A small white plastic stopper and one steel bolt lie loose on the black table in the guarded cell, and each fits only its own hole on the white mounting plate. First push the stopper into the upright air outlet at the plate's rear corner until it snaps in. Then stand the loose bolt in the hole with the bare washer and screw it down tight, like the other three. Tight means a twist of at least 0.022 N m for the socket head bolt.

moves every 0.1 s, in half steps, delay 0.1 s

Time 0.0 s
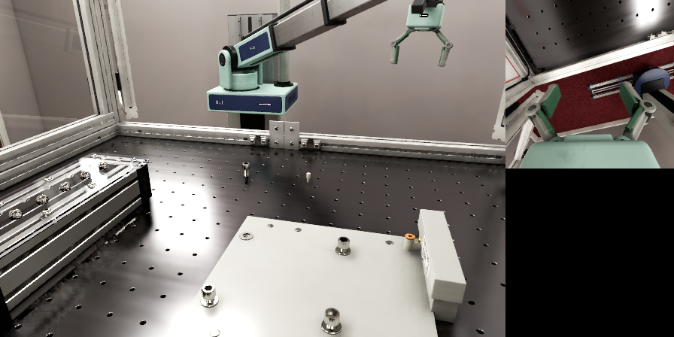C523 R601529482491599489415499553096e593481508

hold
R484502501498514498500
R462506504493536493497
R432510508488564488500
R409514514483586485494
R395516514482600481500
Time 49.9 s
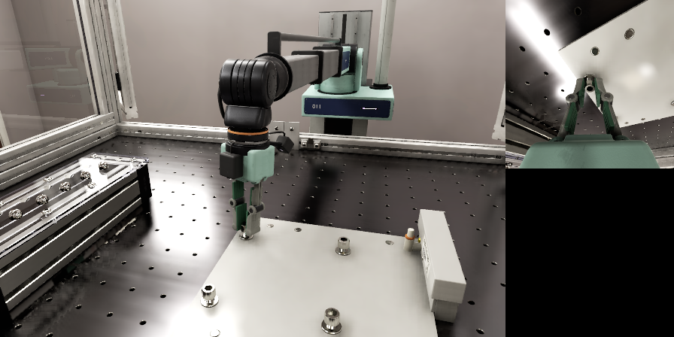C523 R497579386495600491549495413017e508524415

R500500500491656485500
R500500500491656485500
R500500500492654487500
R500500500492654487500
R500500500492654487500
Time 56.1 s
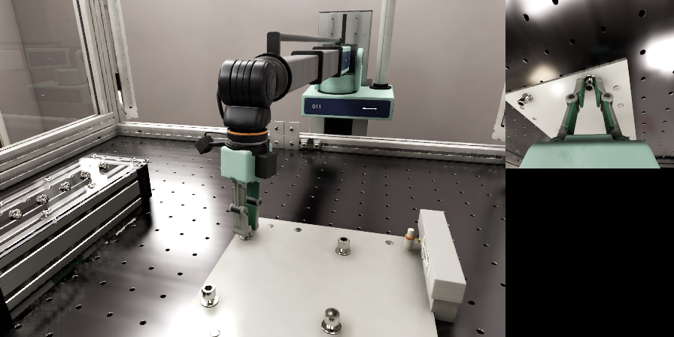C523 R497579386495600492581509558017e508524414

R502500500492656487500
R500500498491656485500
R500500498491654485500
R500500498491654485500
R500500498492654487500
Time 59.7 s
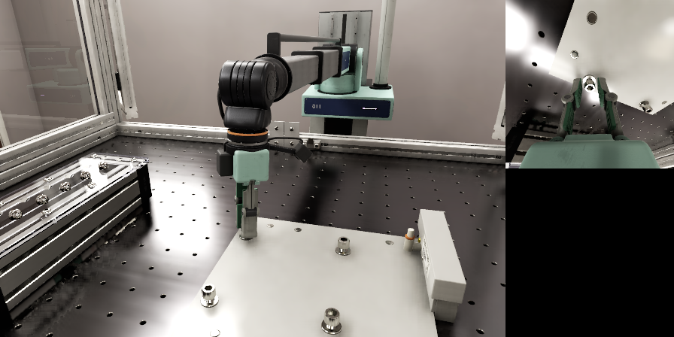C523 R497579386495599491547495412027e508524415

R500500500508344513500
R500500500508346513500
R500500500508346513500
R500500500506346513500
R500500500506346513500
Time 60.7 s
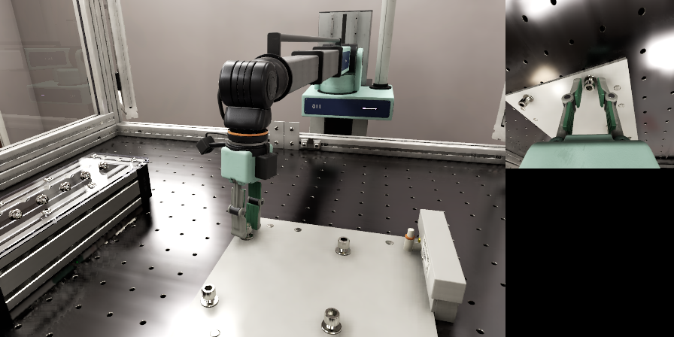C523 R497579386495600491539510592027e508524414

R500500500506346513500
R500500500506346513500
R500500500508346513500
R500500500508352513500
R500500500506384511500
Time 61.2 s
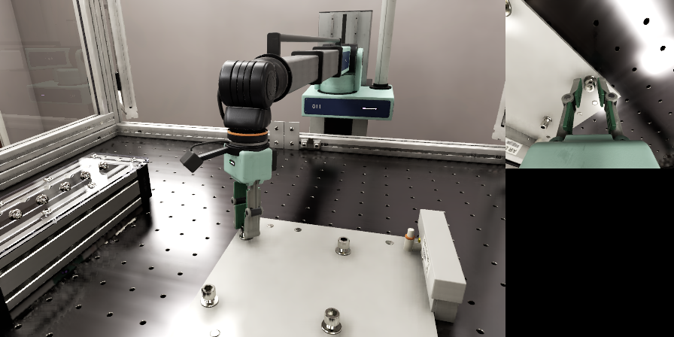C523 R497579386495600492428503569027e508524414

R500500500503424508487
R500500500501462504500
hold
hold
hold
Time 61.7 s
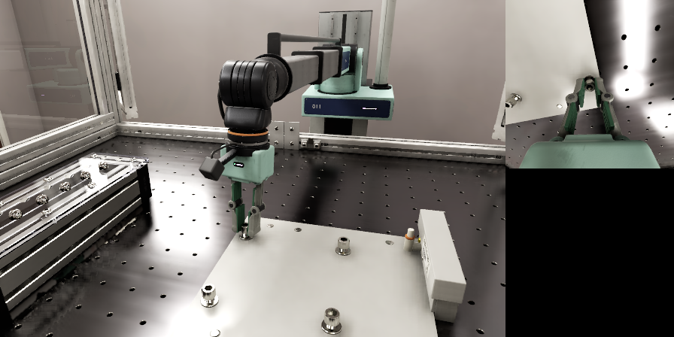C523 R497579386495599491413500549017e508524415

R500500500500500500496
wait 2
R500500500497550496500
R500500500494600491500
R500500500494638487500
R500500500491650485500
R500500500491652485500
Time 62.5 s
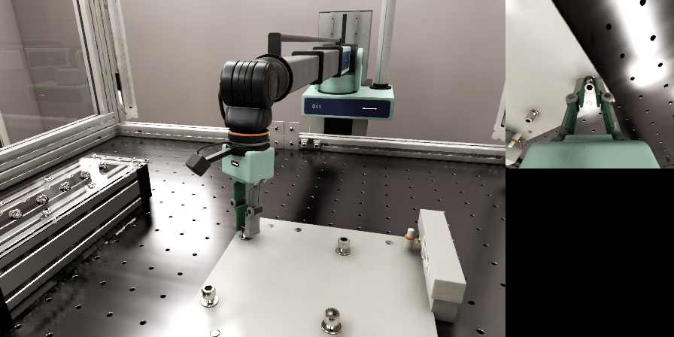C523 R497579386495600491461506592017e508524414

R500500500491654485500
R500500500491654485500
R500500500492654487500
R500500500492654487500
R500500500492654487500
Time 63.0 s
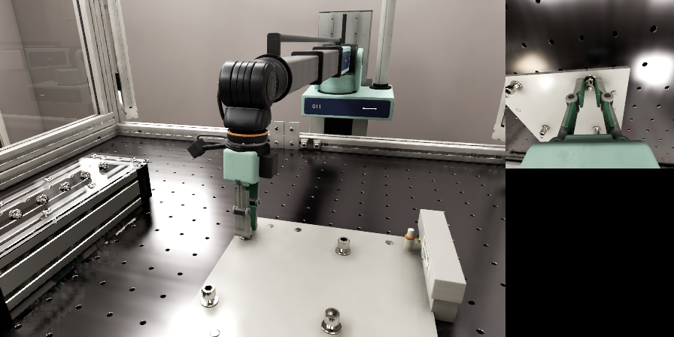C523 R497579386495600492557510581017e508524414

R500500500492654487500
R500500500492656487500
R500500500492656487500
R500500500491654485500
R500498500491654485500
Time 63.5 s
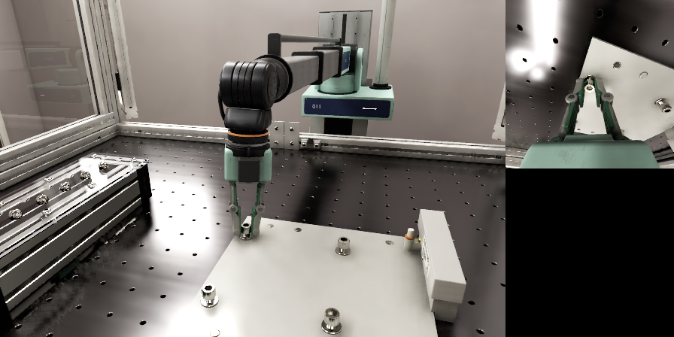C523 R497579386495599491598504483017e508524414

R500498500491654485500
R500500500491654485500
R500500500491654485500
R502500500491654485500
R502500500491656485500
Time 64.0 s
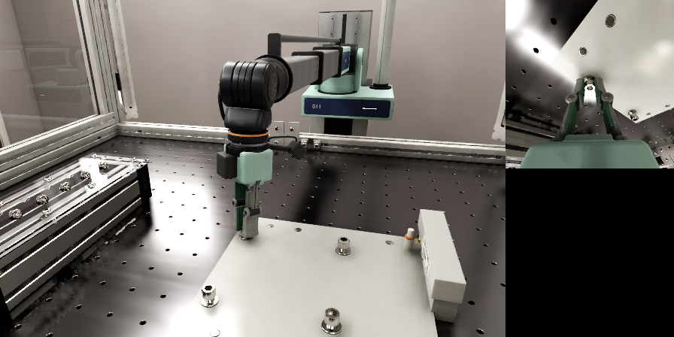C523 R497579386495600492517493402017e508524414

R502500500491656485500
R500500500491654485500
R500500500490654488500
R500500500492648487500
R500500500492618491500
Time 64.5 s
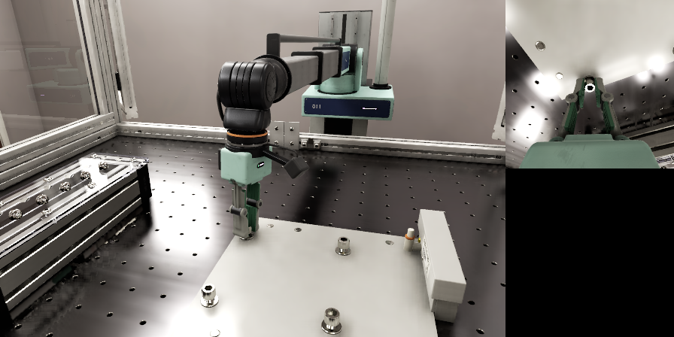C523 R497580386495600492419491442017e508525414

R502498498495582493500
R500498500497544496500
hold
hold
hold
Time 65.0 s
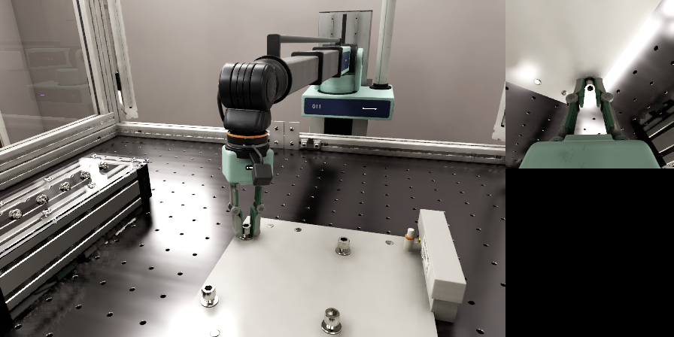C523 R497580386495600491404493475017e508525414

R500496500500502500500
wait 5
R500494500
hold
hold
R498494502497546496500
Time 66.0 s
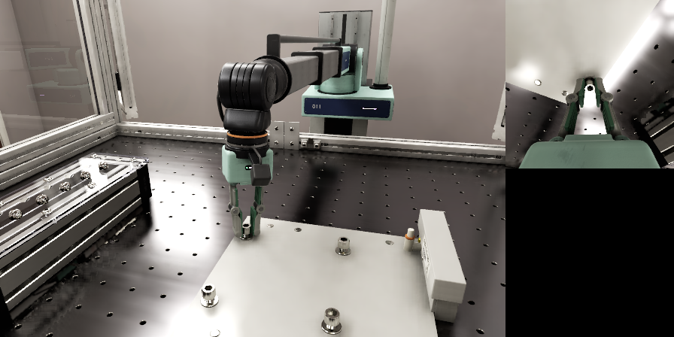C523 R497580386496600492403494475017e508525414

R498494502495586493500
R500494500495582495500
R500492498495550497500
hold
R500492498498506500500
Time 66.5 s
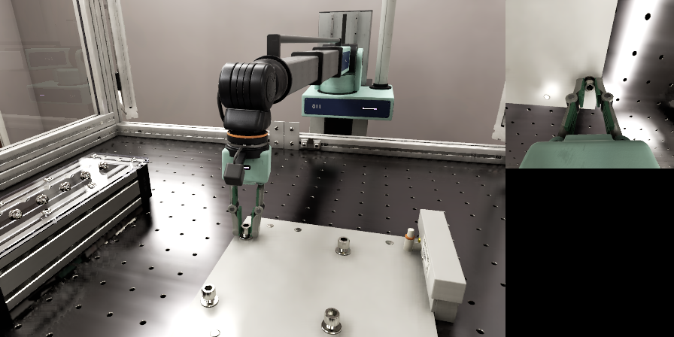C523 R497580386496600491401497516017e508525415

hold
hold
R500492500500500502517
hold
hold
hold
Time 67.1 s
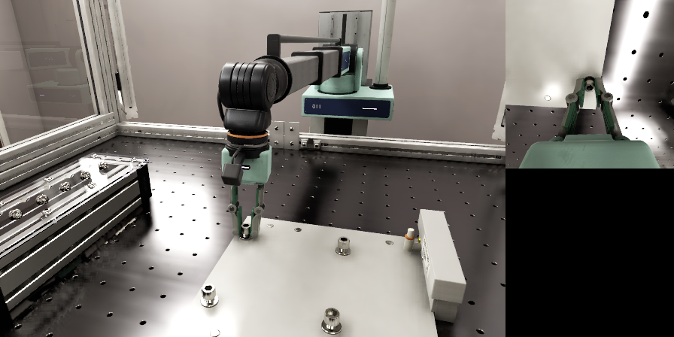C523 R497579386495600491402497517031e508524414

R500502500
hold
R500490502500500500504
R501468506
R507448519494498501506
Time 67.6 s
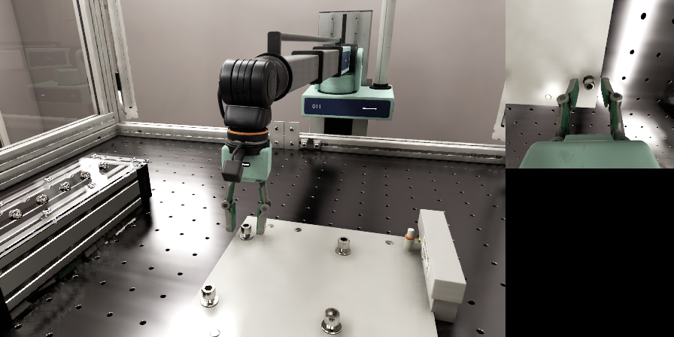C523 R497577386495600492402496517038e508522415

R512434536483494505500
R522432557469488511506
R527432574458484517500
R531430586451482523506
R532432590450482525500
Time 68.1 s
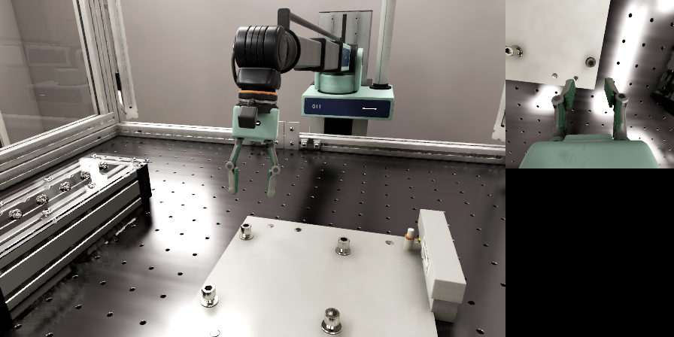C523 R501562400487593466401490509057e516513438

R530440580455484522503
R523450565463488519500
R515466542474492513500
R508484523
hold
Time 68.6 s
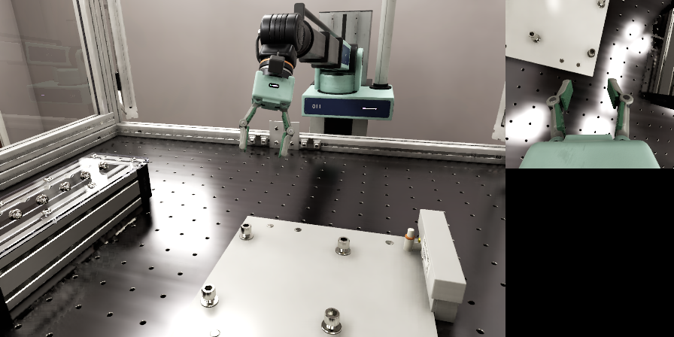C523 R505553411481582446402481506060e525511464

hold
R500500500
hold
hold
hold
R500502500
R500504500
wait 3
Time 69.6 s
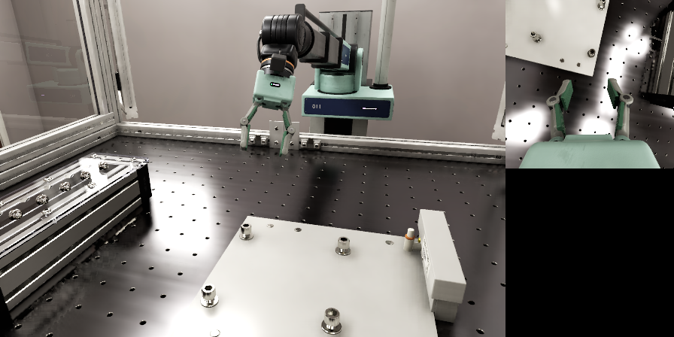C523 R505554411481582446402481506060e525511465

hold
hold
hold
hold
hold
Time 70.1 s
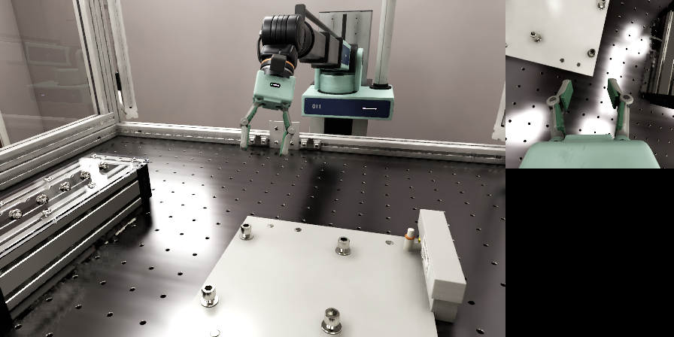C523 R505554411481582446402481506060e525511465

hold
hold
hold
hold
hold
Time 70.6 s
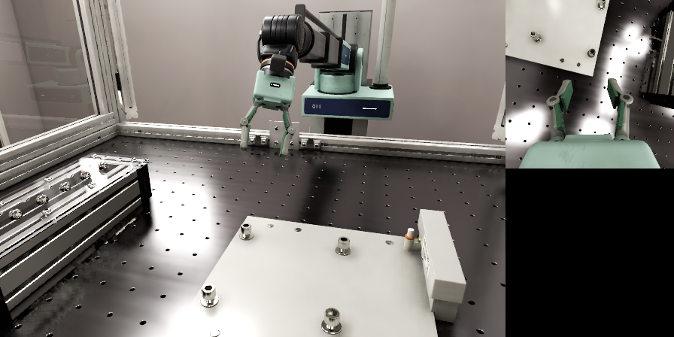C523 R505554411481582446402481506060e525511465

done
